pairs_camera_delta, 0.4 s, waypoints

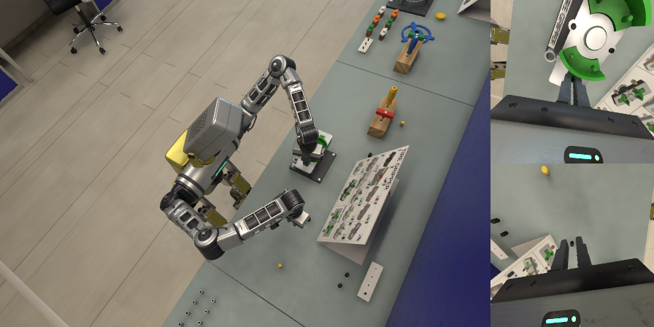R 177 215 1160, 14 46 88, -77 -50 39, 16. L 261 -10 1320, 14 46 88, 94 22 -26, 7. Base. Camera 1316, -13 -46 -88

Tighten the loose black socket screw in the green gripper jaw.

R: position x=+0 y=-1 z=+0 rotation rx=-0.2 ry=-0.2 rz=-0.2 | L: position x=+0 y=+0 z=+1 rotation rx=+6.7 ry=+23.1 rz=+43.8 grip=-7 | base forward=+0 left=+0 turn_left=+0.0
